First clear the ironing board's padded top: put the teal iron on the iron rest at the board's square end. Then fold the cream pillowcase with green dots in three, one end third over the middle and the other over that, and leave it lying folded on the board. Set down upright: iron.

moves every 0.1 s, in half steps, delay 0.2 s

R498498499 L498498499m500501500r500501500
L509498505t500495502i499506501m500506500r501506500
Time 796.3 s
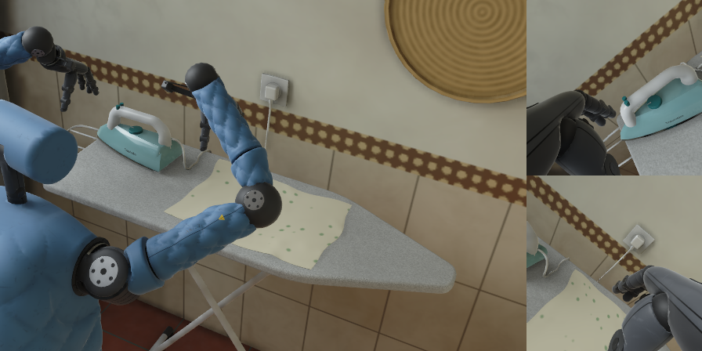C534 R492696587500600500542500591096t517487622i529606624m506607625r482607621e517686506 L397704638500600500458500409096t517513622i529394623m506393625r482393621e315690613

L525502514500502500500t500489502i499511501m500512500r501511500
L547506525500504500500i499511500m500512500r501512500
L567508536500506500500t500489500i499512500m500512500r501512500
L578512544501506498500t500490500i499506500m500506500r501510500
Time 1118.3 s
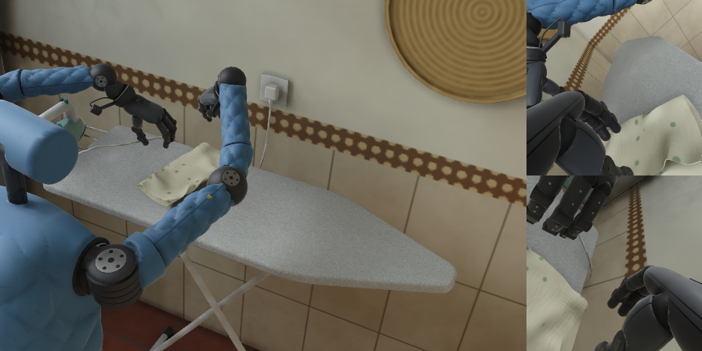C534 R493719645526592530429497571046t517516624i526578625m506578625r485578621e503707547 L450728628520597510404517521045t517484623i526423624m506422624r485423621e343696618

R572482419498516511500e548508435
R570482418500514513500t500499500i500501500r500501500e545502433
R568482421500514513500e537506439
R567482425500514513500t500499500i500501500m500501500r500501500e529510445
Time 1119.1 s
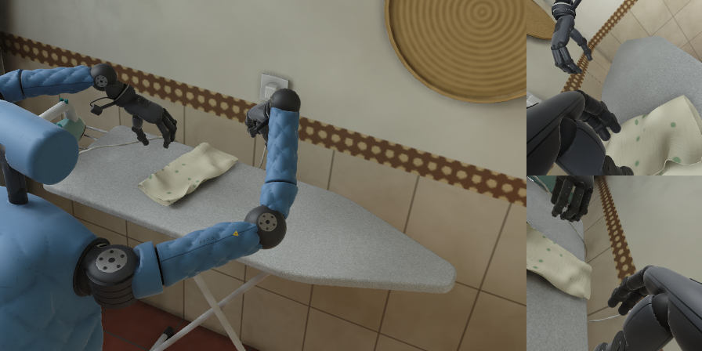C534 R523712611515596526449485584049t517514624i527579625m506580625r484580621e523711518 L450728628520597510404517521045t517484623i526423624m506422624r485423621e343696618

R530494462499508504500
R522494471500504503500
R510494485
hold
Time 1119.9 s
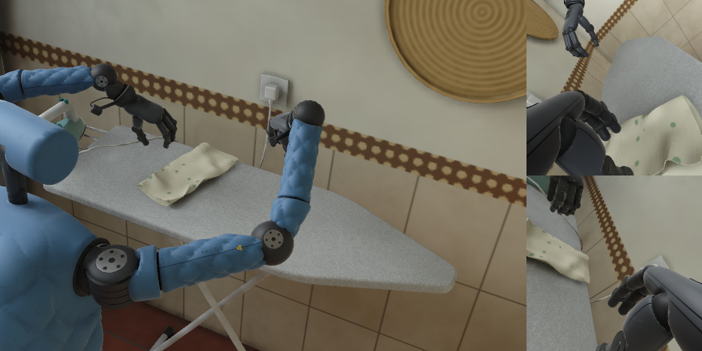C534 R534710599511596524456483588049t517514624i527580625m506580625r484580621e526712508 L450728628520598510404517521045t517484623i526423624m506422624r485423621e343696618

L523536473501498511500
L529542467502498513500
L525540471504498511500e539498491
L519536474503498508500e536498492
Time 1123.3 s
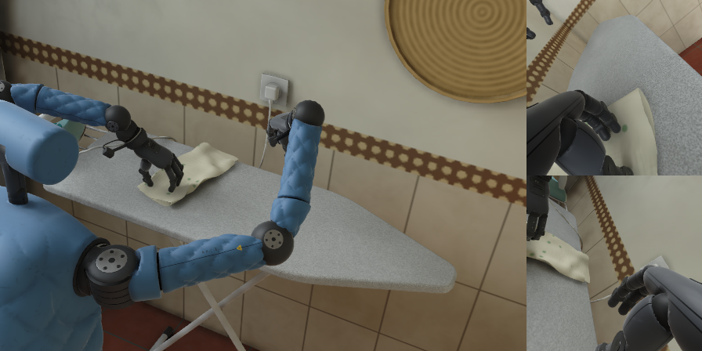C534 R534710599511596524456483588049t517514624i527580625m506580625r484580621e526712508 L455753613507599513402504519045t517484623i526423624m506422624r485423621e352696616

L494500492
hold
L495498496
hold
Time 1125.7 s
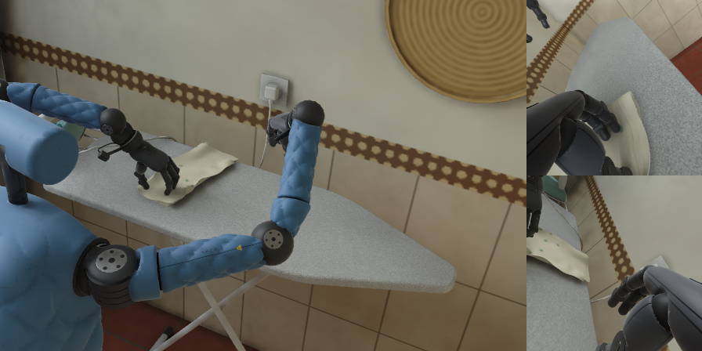C534 R534710599511596524456483588049t517514624i527580625m506580625r484580621e526712508 L452754610507599513402504519045t516484623i526422625m506422624r485423621e350695616

hold
L496504499
L499504502
L502504504i500500499
L500504506
L500502506t500500501
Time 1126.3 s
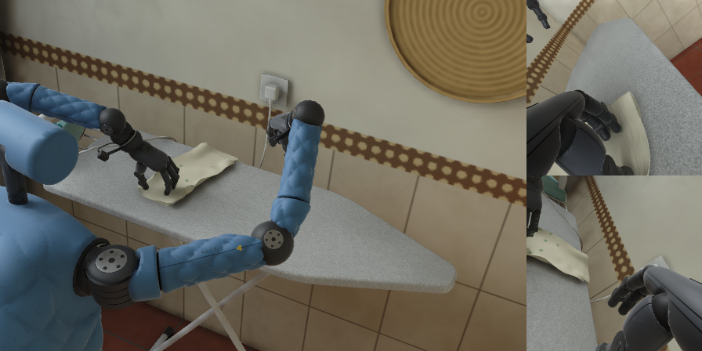C534 R534710599511596524456483588049t517514624i527580625m506580625r484580621e526712508 L452754610507599513402504519045t518484623i526423625m506422624r485423621e350695616

L499498504t499499501
L499492504t498499500
L499484502t497499500
L497472500
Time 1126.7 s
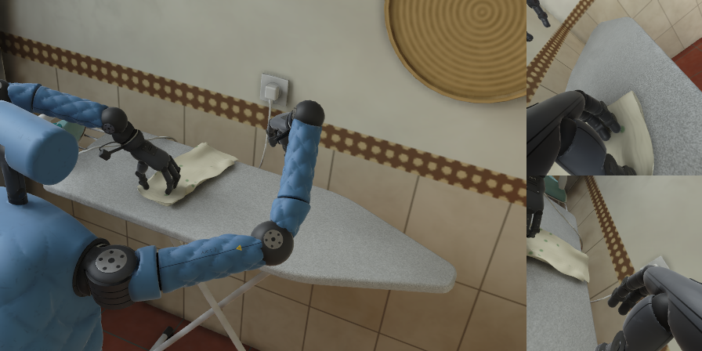C534 R534710599511596524456483588049t517514624i527580625m506580625r484580621e526712508 L453753611506599513402504519046t519485624i526423624m506422624r485423621e350695616

L496456499
L493444499
L490432499t500500499e492476491
L483426501r500499500
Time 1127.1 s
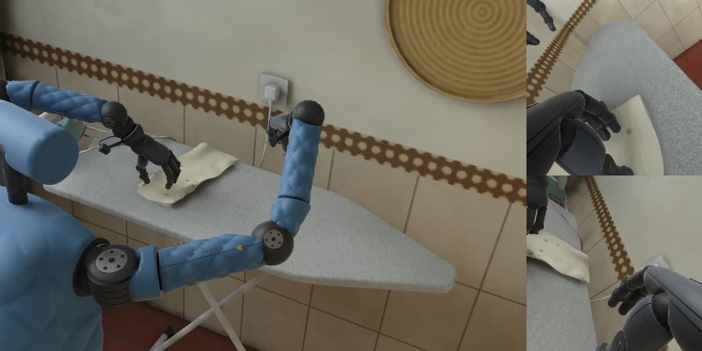C534 R534710599511596524456483588049t517514624i527580625m506580625r484580621e526712508 L453748611506599513402504519046t517485624i526423624m506422624r485423621e350694616

L475428502498496499500
L464432506497490497500t500501500i500499500m500499500r500499500
L451430508497484497500r500499500
L441432507497480497500t500502500i500498500m500498500r500498500e446468486
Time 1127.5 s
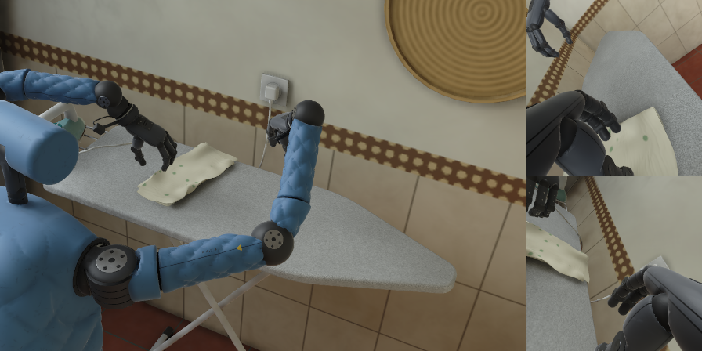C534 R534710599511596524456483588049t517514624i527580625m506580625r484580621e526712508 L450733612507599513402505518045t517484623i526423624m506422624r485422621e346688614

L438436507495478496500t500501500e443468483
L441442510494480498500t500501500
L448454511496482499500
L460466510498486499500
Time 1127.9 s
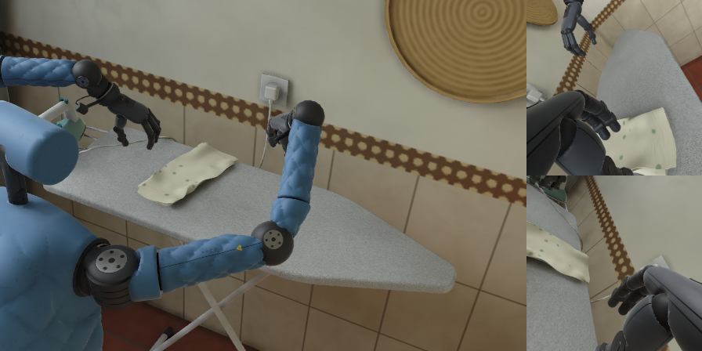C534 R534710599511596524456483588049t517514624i527580625m506580625r484580621e526712508 L439719614508599511400507504049t517486623i526421624m506421624r484420621e334681611

L471478506498490499500
L480486504
L490492502
hold
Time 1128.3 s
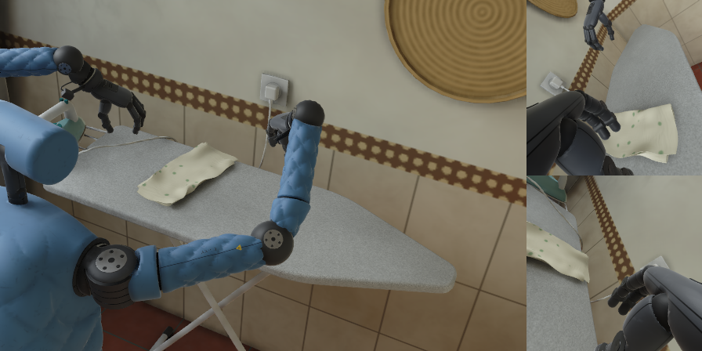C534 R534710599511596524456483588049t517514624i527580625m506580625r484580621e526712508 L430712616508599510401509493049t517486623i527421624m506420624r484420621e326679609

hold
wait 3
L497500500
hold
L496498499
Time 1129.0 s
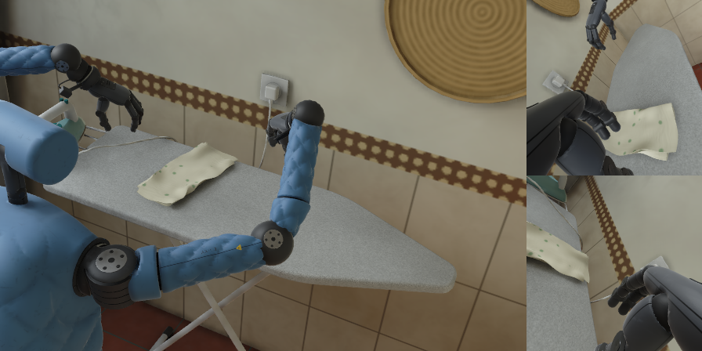C534 R534710599511596524456483588049t517514624i527580625m506580625r484580621e526712508 L429711616508599509401509492049t517486623i527421624m506420624r484420621e325679609

hold
hold
hold
hold
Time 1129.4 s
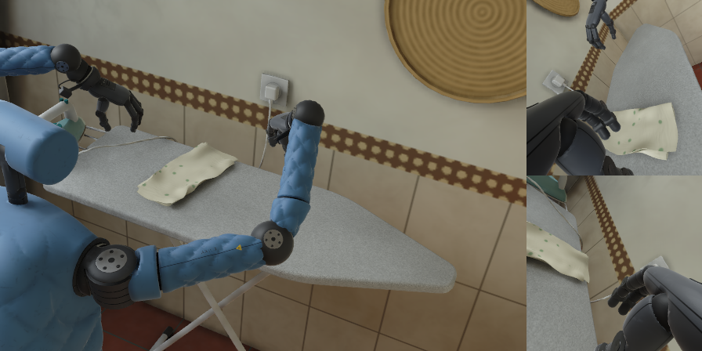C534 R534710599511596524456483588049t517514624i527580625m506580625r484580621e526712508 L429711617508599509401509492049t517486623i527421624m506420624r484420621e325679609

hold
hold
hold
hold
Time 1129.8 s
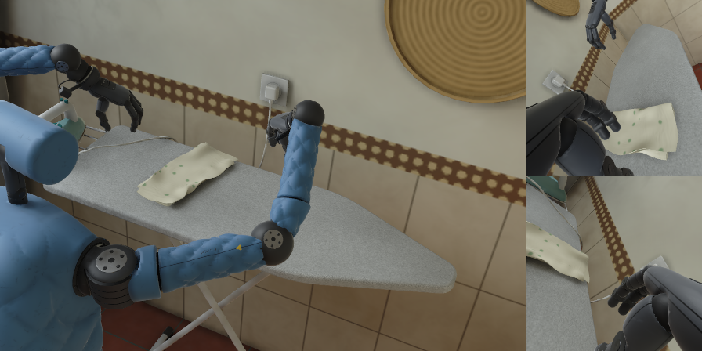C534 R534710599511596524456483588049t517514624i527580625m506580625r484580621e526712508 L429711617508599509401509492049t517486623i527421624m506420624r484420621e325679609

done
